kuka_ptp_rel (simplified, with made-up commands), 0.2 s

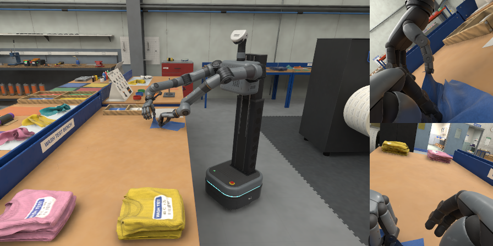R joints 57 38 -42 51 102 -51 -23, 742 -172 70, -8 45 -89, 86 49 17, 43, tips 17 17 123, 26 76 124, 6 76 125, -15 77 121. L joints 94 15 -121 64 154 14 -30, 692 -111 15, 29 -30 -91, -64 65 -41, 0, tips 15 -46 121, 24 -51 125, 6 -51 124, -13 -48 121. Torso joints 650. Base. Camera 1422 1278 606, -52 -78 -35, -83 55 1

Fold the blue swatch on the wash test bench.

R: PTP_REL {A1 -2.08, A2 0.61, A3 2.18, A4 0.17, A5 2.92, A6 -1.32, A7 1.30}
R: GRIP(45.2)
R: SET_thumb({thumb_x 0.0, thumb_y -1.1, thumb_z 0.0})
R: SET_index({index_x 0.1, index_y 1.0, index_z 0.0})
L: PTP_REL {A1 -0.05, A2 0.04, A3 0.05, A4 -0.01, A5 -0.08, A6 -0.02, A7 0.01}
